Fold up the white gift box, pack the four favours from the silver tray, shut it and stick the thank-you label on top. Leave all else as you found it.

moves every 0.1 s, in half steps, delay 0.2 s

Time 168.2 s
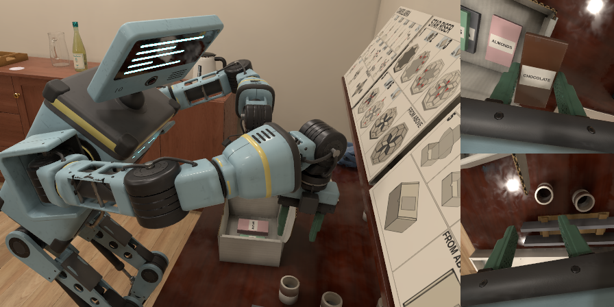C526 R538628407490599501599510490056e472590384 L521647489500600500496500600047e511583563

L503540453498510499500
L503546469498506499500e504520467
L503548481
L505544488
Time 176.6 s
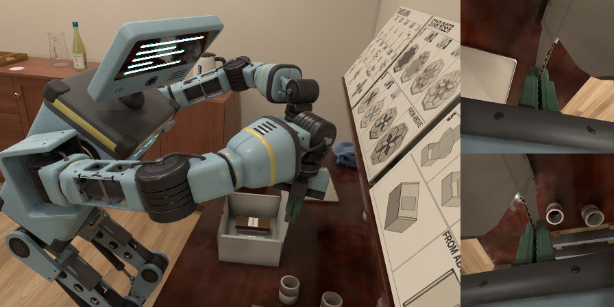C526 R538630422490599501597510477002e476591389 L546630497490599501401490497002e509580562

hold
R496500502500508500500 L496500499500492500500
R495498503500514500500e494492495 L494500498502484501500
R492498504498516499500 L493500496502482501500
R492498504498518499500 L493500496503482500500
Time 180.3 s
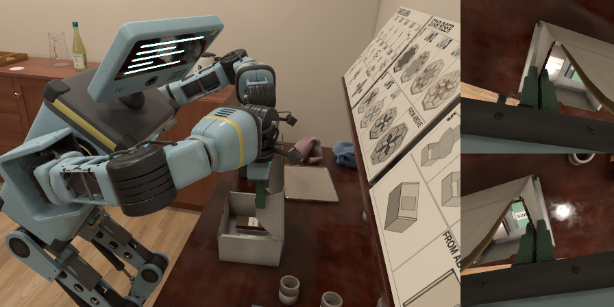C526 R523632438512599498484500401002e466582380 L527631485512599499496499400002e507573561

R480518502499502476500 L482516503498498477500e504508508
R482518503498502477500 L483516502497498479500e507516504
R485518503498500477500 L486516501497498479500
R486518501498500477500 L486516501497500479500
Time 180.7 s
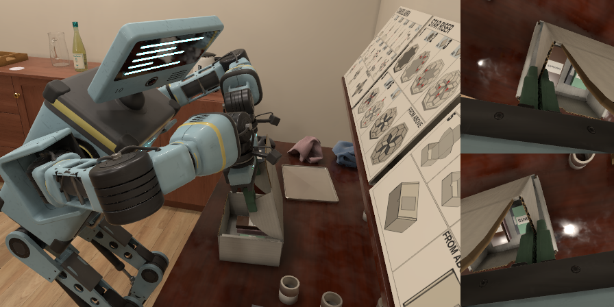C526 R518635439530595497482502402002e462583374 L523635485530595497498498400002e507575563

R486518498498500480500 L486514498498500480500
R487516500498500480500 L486516498500500482500
R489516501498500480500e494502492 L488516498498500483500
R490516502500500482500 L487518500498500483500
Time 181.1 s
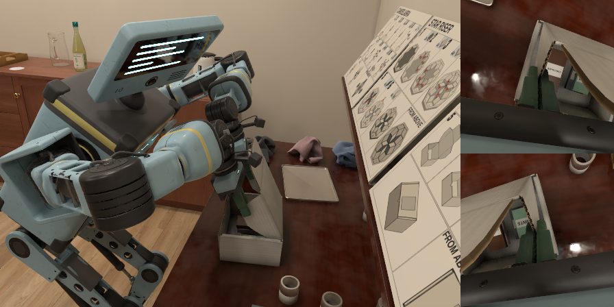C526 R515638440543590495482503402002e459584371 L520638485543590495497496400002e507575563

R492514501498500483500 L487516500498500483500
R492514501498500483500 L490516499498500483500
R492514501498500483500 L494516501498500483500
R492514501498500483500 L496516502498500483500
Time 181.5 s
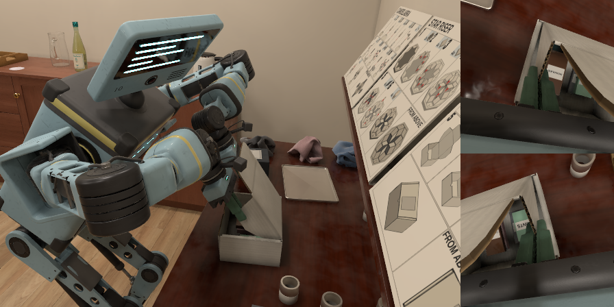C526 R513642440557582494483504402002e458585370 L517642485557582494497495400002e507574559

L497510500
hold
hold
R500500500501500498500 L502502501500500500522
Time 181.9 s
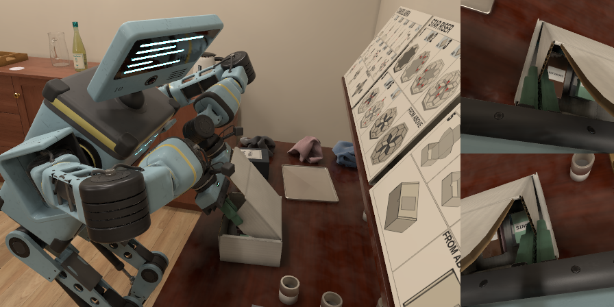C526 R511644440565576493483505402002e459587369 L516645485565575493496494400002e508575555

hold
L500500500
hold
hold
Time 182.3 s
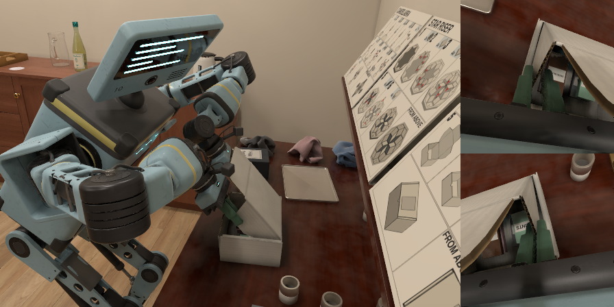C526 R511644440565576493483505402002e459588369 L516645485565576493496494400013e508575556

hold
L499498502
L487488503e502506501
L478478505e503510505
L472472508502500501500
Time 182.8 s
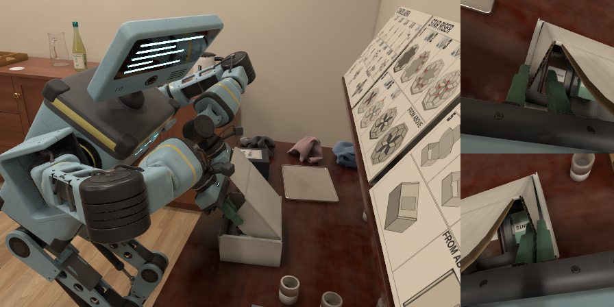C526 R511644440565576493483505402002e459587369 L516644486565576493496494400024e508575555

L474470512503502503500
L482470521505504504500
L490474531505506509500
L500476537507508516500e497512563
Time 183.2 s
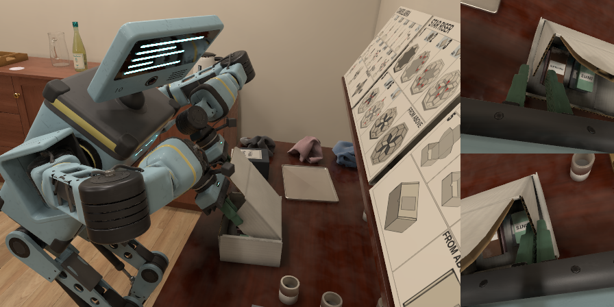C526 R511644440565576493483505402002e458588369 L510638488564576493495495400024e507574557

Re497494500 L509476536508508522500e502530567
L523476532507504526500
L533474523507502529500
L536472510504500532500
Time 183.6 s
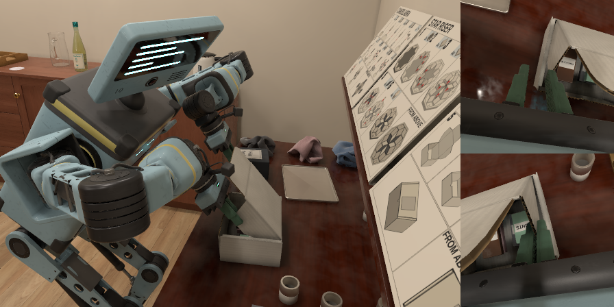C526 R511644440565576493483505402002e458587369 L511633495553584494490499400024e507576569

L535472498503500534500
L535476493503500534500
L533480483503500531500
L527490471504500527500
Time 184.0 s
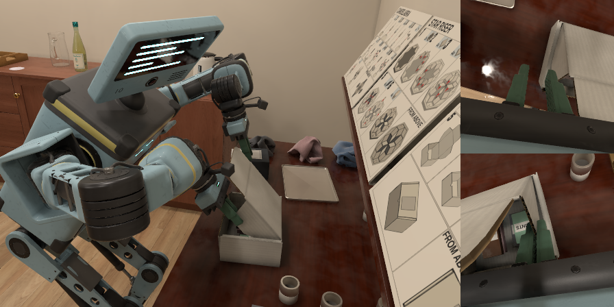C526 R511644440565576493483505402002e458587370 L518627497534594497490500400024e506579576

L522502461504500524500
L514512455502500520500e511500449
L508518450500500516500
L504518451501500511500
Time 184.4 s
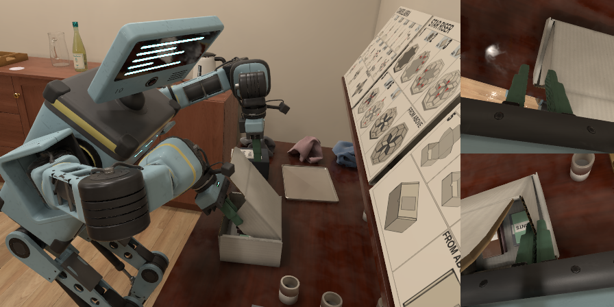C526 R511644440565576493483505402002e458587370 L524625490511599499490500401024e509581568

L500522456501500511500
L498520462501500508500
L493518468501500506500
L493510481
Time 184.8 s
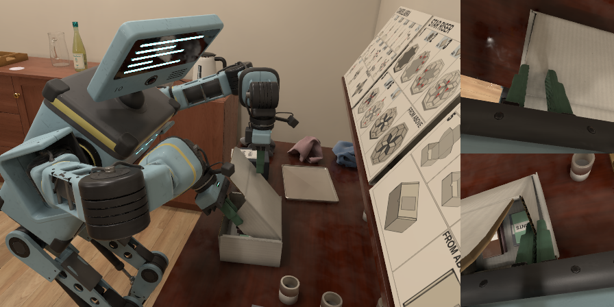C526 R511644440565576493483505402002e458586370 L525630480502600500490500401024e511582557

R500498500
L498502499
hold
R501498498500500500522
hold
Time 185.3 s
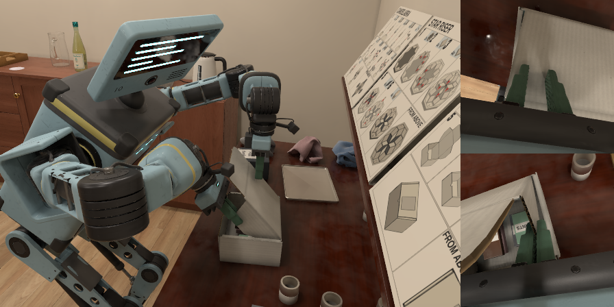C526 R511644440565576493484506402002e458587369 L524631477500600500490500401024e511584552

hold
hold
hold
hold
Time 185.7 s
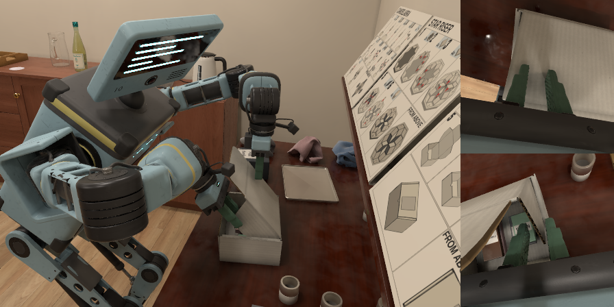C526 R511644439565576494484506401024e458586369 L524631477500600500490500401024e511584552

R499500502
R489490501497498500500
R479478500496496502500
R473472501495494503500
R470470501495494503500
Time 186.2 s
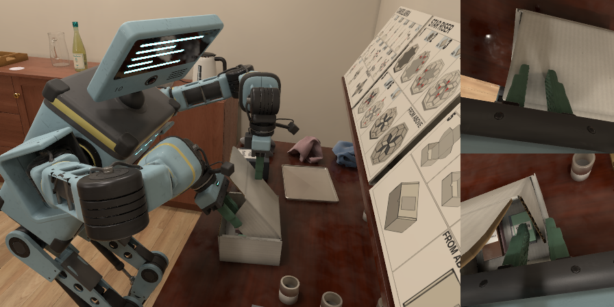C526 R511644440565576493484505401024e458586369 L524631477500600500490500401024e511584552

R468466504496494507500e485486496
R469462506497494513500e490494497
R472458508499498520500 L500500500e497494500
R475456511502500525500e502488507
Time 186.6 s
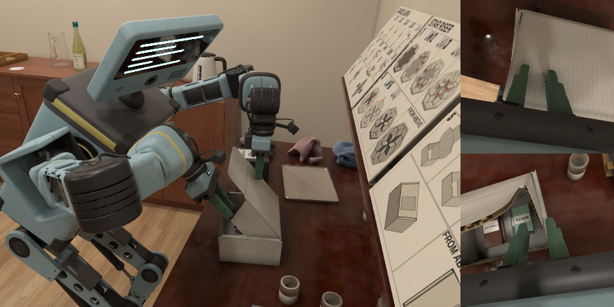C526 R505638440564577493488501401024e455582368 L524631477500600500490500401024e512584552

R474450515503500528500e508494509
R476446516502498525500
R480440517502500523500
R487432518502500520500
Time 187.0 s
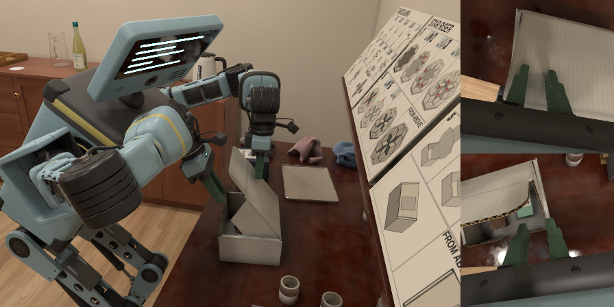C526 R498627442549587495490500401024e454580369 L524631477500600500490500401024e511583552

R500440518501500514500
R516450516501500508500
R528460513
R534472513
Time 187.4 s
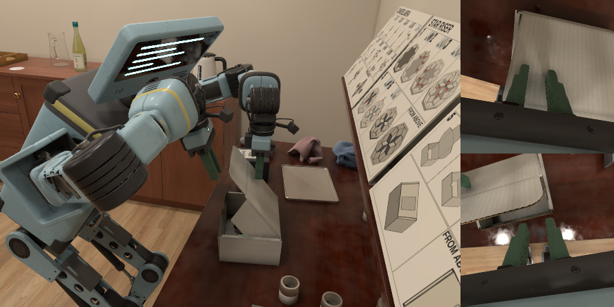C526 R496614446536593496490500400024e456574374 L524631477500600500490500401024e511583552

R536492507500500497500
R534512503499500494500e510502506
R528524500
R522526502500500497500
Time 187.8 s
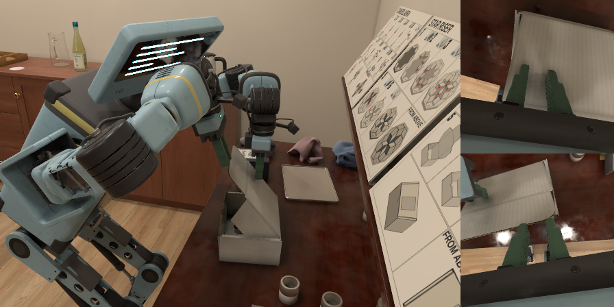C526 R502608449535594496490500400024e459572378 L524631477500600500490500401024e511583552

R512520502
hold
hold
hold
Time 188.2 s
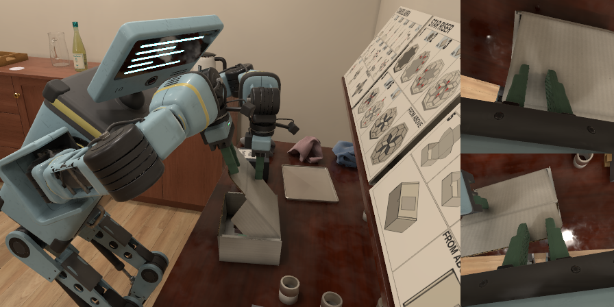C526 R507612449537593496490500400024e461574379 L524632477500600500490500401024e511583552

R494506501500498497500 L500500500500498500500
R486512501500496497500 L500502500500496500500
R482516500500496497500 L497504500500496500500
R483518502 L497504500500496500500
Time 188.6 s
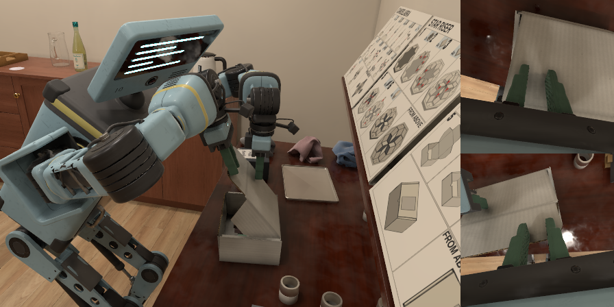C526 R506613449538592496491500400024e461574378 L524632477500600500491500400024e511583553

R486522501500498497500
R486526501 L497502500
R484530500500500497500 L496504502
R484530500500500497500 L496504502
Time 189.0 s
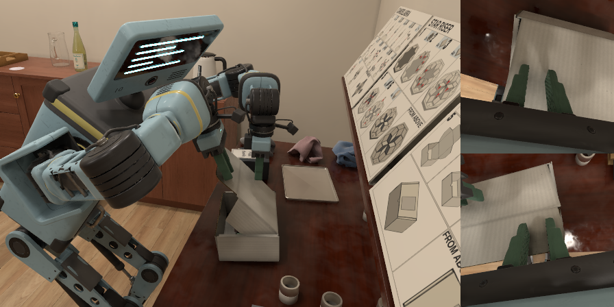C526 R503617449540592497493500400024e460576377 L523632477500600500493500400024e511583553

R487530500500500497500 L497502500
R490530499e498506496 L497502500
R494532501 L497502500
R497532500 L496502502
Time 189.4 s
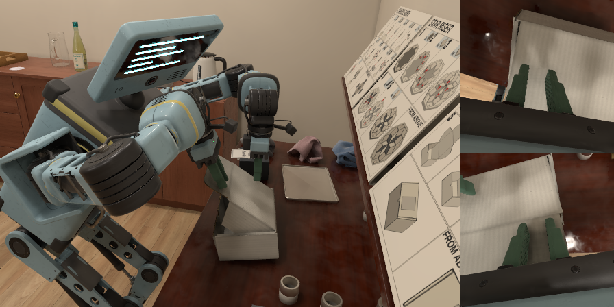C526 R500623449542591497493499400024e460578375 L523633477500600500493500400024e511583553

R499532502 L496502502
R499534502 L497504500
R502532501 L497504500
R503530500 L496506499
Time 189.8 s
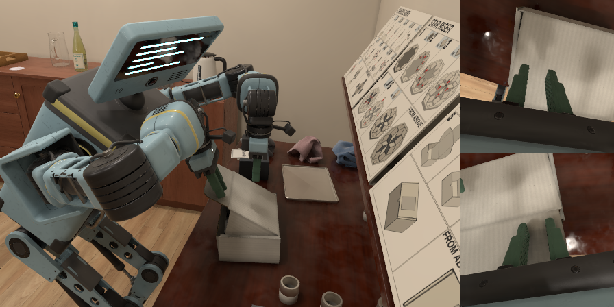C526 R499630449542591496493499400024e461580375 L522633477500600500493500400024e511584553

R503530500500500503500 L496506499
R506530499 L496506499
R508528499502500504500 L494508501
R508526499501500506500 L494508501
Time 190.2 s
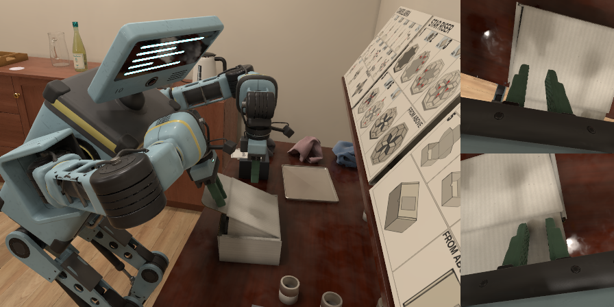C526 R500637449541591497493499400024e463584375 L521634477500600500493500400024e511584553

R506522499501500506500 L493508499
R503520500501500506500 L493508499
R503518500501500506500e503504500 L494510501
R506518499501500506500 L496510502
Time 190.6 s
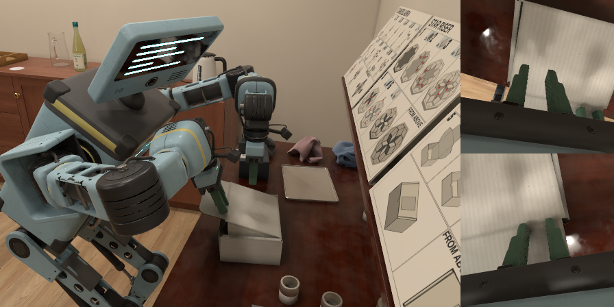C526 R501642449538593497493500400024e464587375 L519636477500600500493500400024e512585554

R504516498501500506500 L496510502
R501516498501500506500 L496508502
hold
R501504498 L500502500
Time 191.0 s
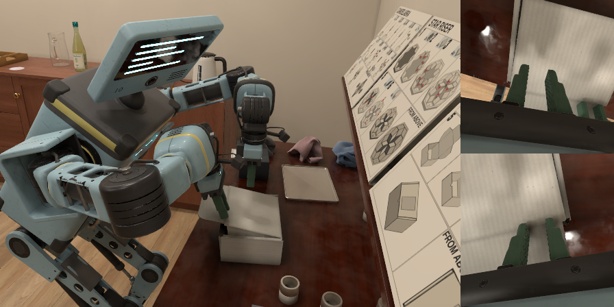C526 R502645449534594497493500400024e465589375 L518638477500600500493500400024e512585554

hold
hold
L504502498496508499540
L507504498493514499540
L508504496491518498540
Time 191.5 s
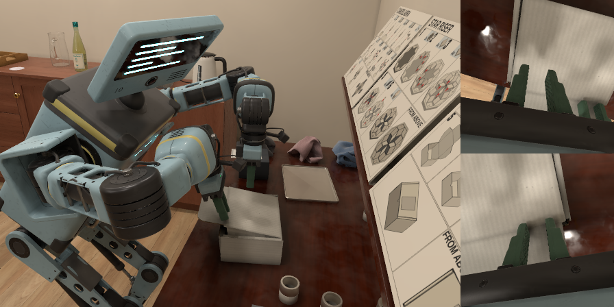C526 R502646449533594498493500400024e465589375 L518639477500600500493500400024e512586554

L509502495490520497537
L509502495490520497500
L508504496488522498500
L508506496488522498500
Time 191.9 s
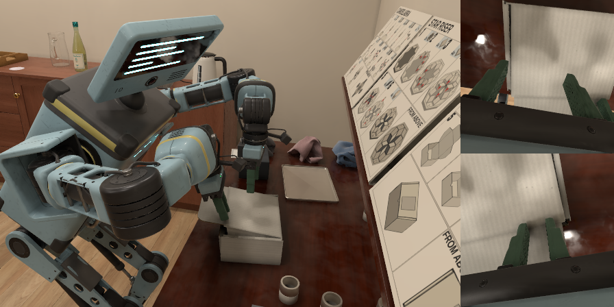C526 R502646449533594498493500400024e465589375 L520639477501600494480494402077e513588557

L511506496488524498500
L511504496487526497500
L510504498487526497500
L511506499487528497500
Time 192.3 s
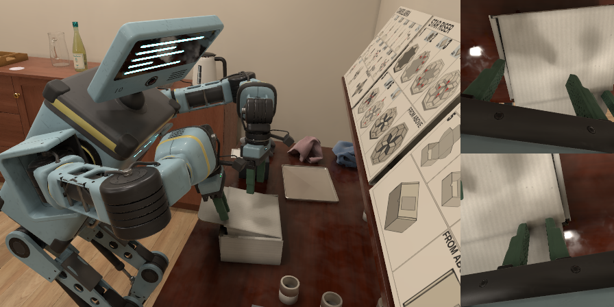C526 R502646449533594498493500400024e465589375 L522640476501599484462486409085e513591560

L513506497485530496500
L514506496484530497500
L512506495484530497500
L512506495484532497500
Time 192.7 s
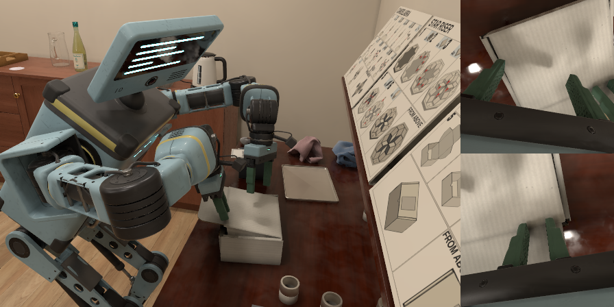C526 R502646449533594497493500400024e465589375 L525642476499597474443478421085e514596565

L511504496484532494500
L512504495483534496500
L514504496483534496500
L514504496484532497500
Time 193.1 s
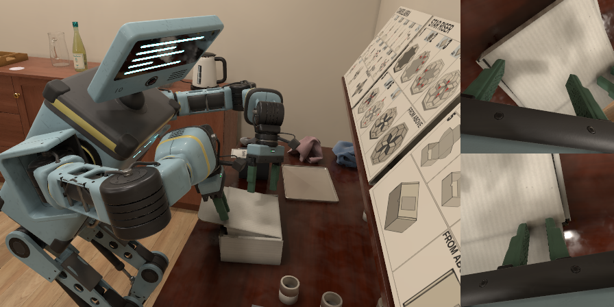C526 R502646449533594497493500400024e465589375 L527643474495593463425472440085e514601569

L513504497485532496500
L513506497485530496500
L511504496484530497500e499518504
L508504496484528497500
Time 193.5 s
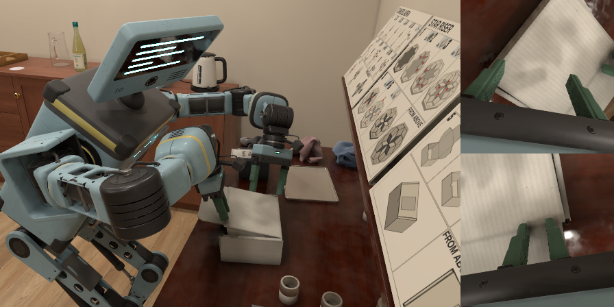C526 R502646449533594497493500400024e465589375 L530643474487588455412468463085e514607570

L508504496487526497500
L508506496487526497500
L508506496487524497500
L507508495488520498500
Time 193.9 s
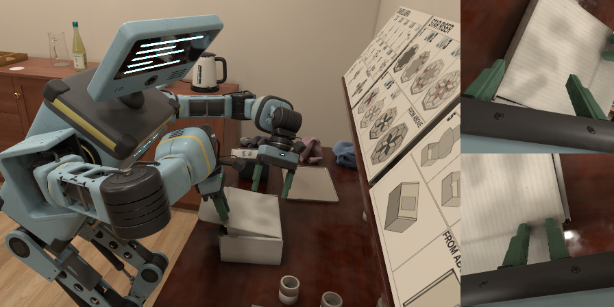C526 R502646449533594497493500400024e465589375 L532644473480584450407468483085e514611571

L504512495488516498500
L498518496486510498500
L493522496486504498500
L488528495486500498500
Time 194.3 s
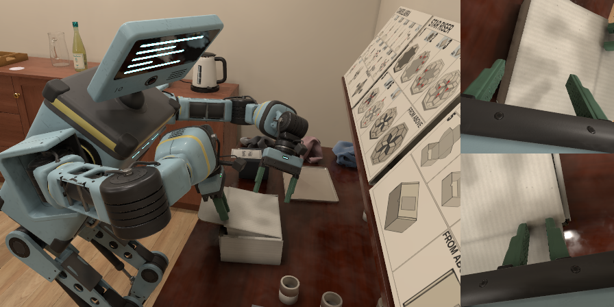C526 R502646449533594498493500400024e465589375 L533646472473580446405469501085e514616570

L487528497486496498500
L491518498
hold
R500500500
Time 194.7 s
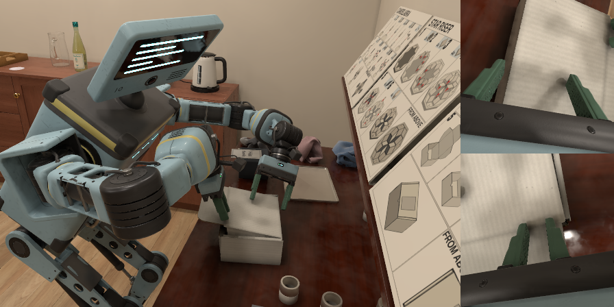C526 R502646449533594497493500400024e465589375 L531652471474573437405470505085e512622574

hold
R499498502499500502520
R492488509501498506500
R483476520501498511500
R476476532502498517500
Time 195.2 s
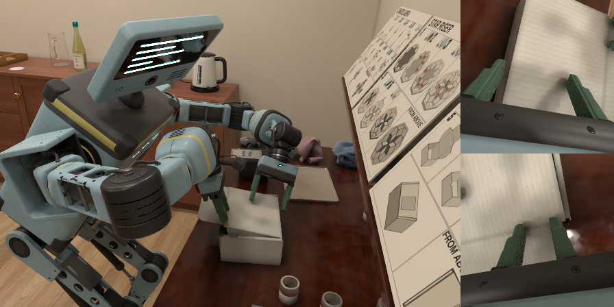C526 R501646449532595497493499400041e465589375 L531652471474573437405470505085e512623575

R471480544500498518500
R465482557502498520500
R463482566502500520500
R465490567500500521500e532484561
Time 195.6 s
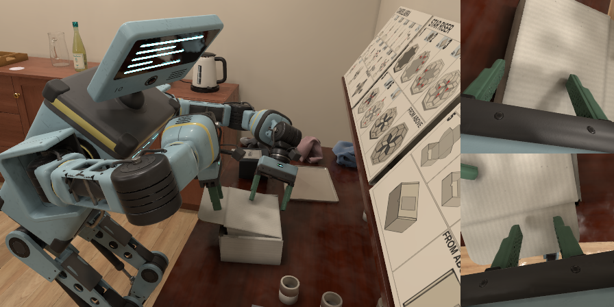C526 R496641457521598498495499400044e469586380 L531652471474573437405470505085e512623574

R469498562500500521500
R474506553500500518500
R478508542501500514500
R486506523
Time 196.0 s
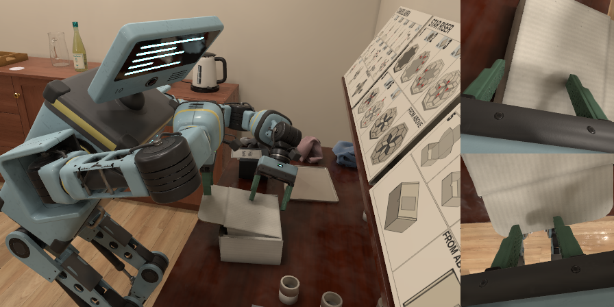C526 R489639471505600499495499400044e475584393 L531652471474573437405470505085e512623574

R495502506502500504500
hold
hold
R499510502 L500498500499500507500
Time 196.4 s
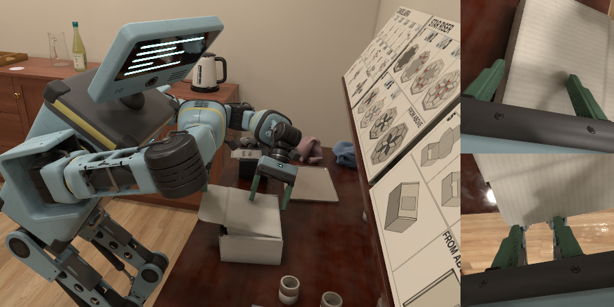C526 R486640475500600499495499400044e478584398 L531652471474573437405470505085e512623574

R496520502 L503496500500500516500
R494534501 L504494501502500523500
R496544499 L507494501503500528500
R498552499 L506492499501500533500
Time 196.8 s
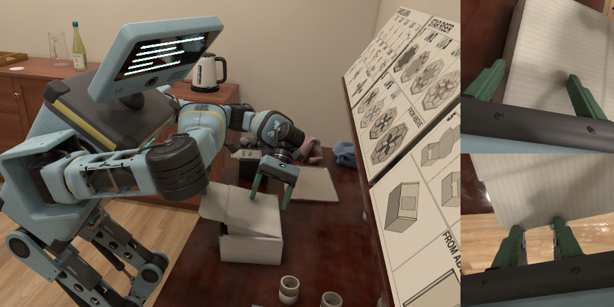C526 R486643475500600500495500400044e479586398 L531652471468571437407463504085e512624573

R501554498 L507490498500500531500
R501552498e506522499 L507490498501500530500
R500546497 L506494499502500525500e503498474
R498540499 L504496501502500517500
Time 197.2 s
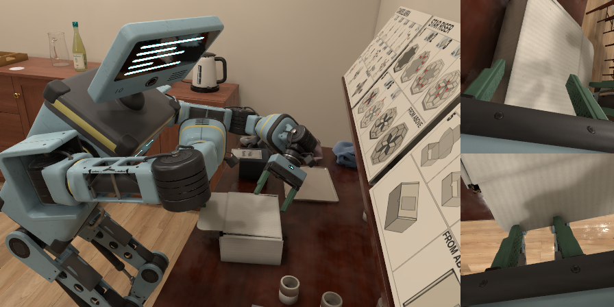C526 R485654475500600500495500400044e480591398 L533650471453563438418443504085e513625568

R500538497 L504496498499500510500
R501536498
R503530500
R502524501
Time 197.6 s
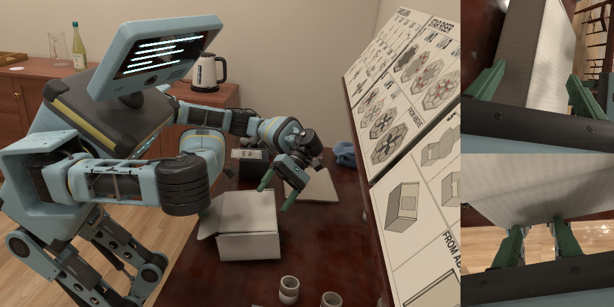C526 R485661475500600500495500400044e481595398 L533649471446557438425434504085e514625564

R502518501
R503510500
L500502500
hold
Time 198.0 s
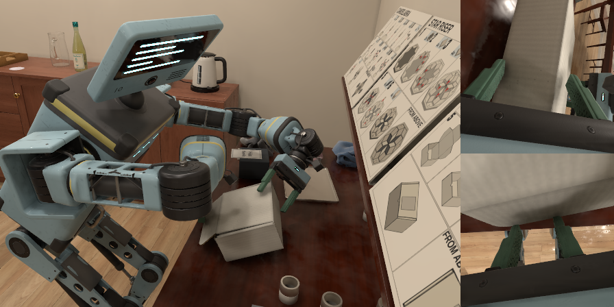C526 R485667475499600500495499400044e482598399 L533649471446557438426433504085e514625564

hold
L498502499500500497500
L497504500499500494500
L497504500499502492500
L496504499499502489500
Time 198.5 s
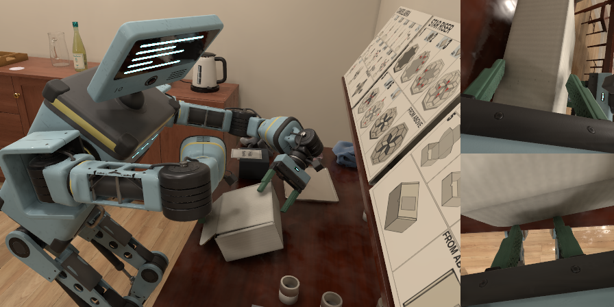C526 R485667475499600500495500400044e482598399 L533649471446557438425434504085e514625564

L494504498500500484500
L493504499500500482500
L493506502500500482500
L494508501498500483500
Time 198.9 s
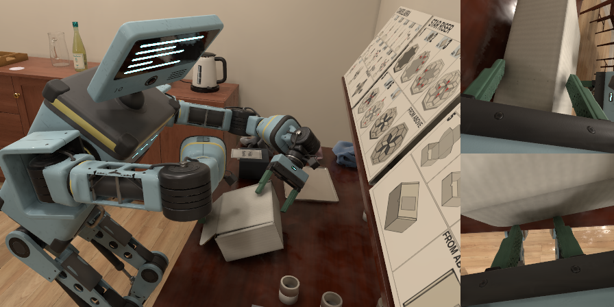C526 R485667475499600500495500400044e482598399 L533650471451561438420440505086e513625566

R506500499 L494508501498500483500
L493510499500500482500
L494512498501500480500
R506500499 L494512498500502482500
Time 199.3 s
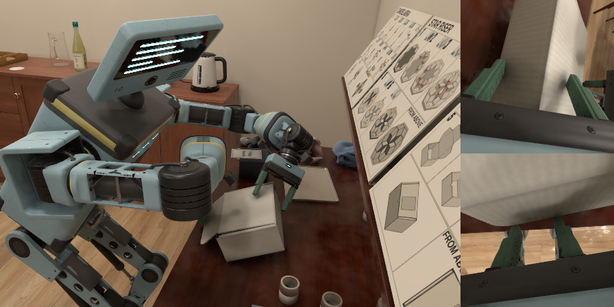C526 R485667475499600500495500400044e482598399 L532650471461567437412453505086e513624570

L494512498500502482500
R506500499 L494512498501500483500
L493512499500500484500
L494514501500502484500
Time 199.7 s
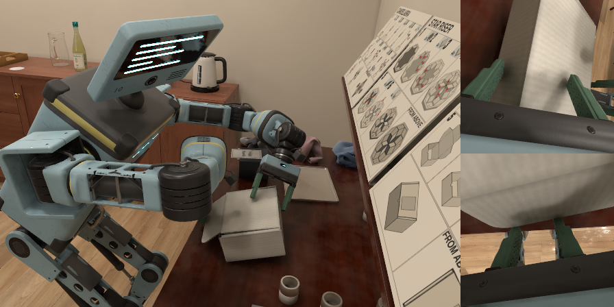C526 R485667475499600500495500400044e482598399 L531652471470571437406465505087e512623573

R506500499 L494516501500502487500
L494516501502502488500
L494516501502502491500
L494518501504502493500
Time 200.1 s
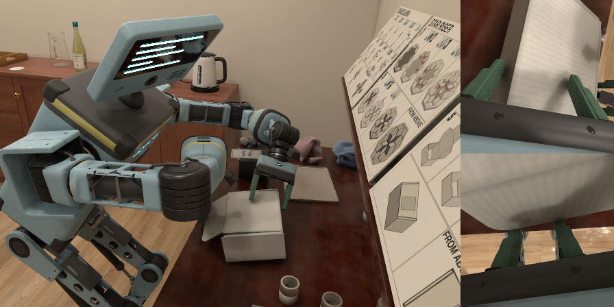C526 R486667475499600500495500400044e482598399 L531652471477573436403474505088e512623576

R504500501
hold
hold
R506500499 L494514501
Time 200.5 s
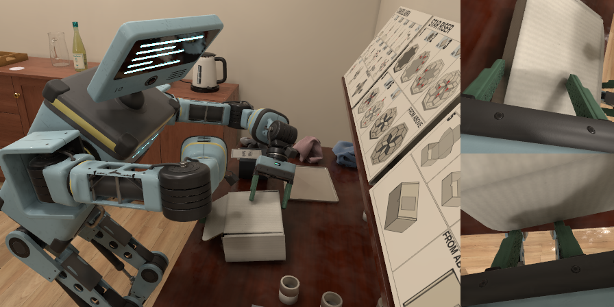C526 R486667475499600500495500400044e482598399 L531652471480574436403478505086e511623577

R507498498 L496514499
R510498498 L497514500
R510500498 L498514499
R510500498 L498512499501500498500
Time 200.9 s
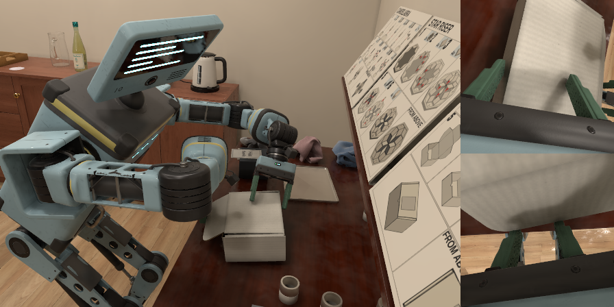C526 R486667475499600500495500400044e482598399 L531652471480574436403478505085e511623576

R508500499 L498510499
R508498499 L498508499
R510498498 L500506497
R510498498500498497500 L501504498
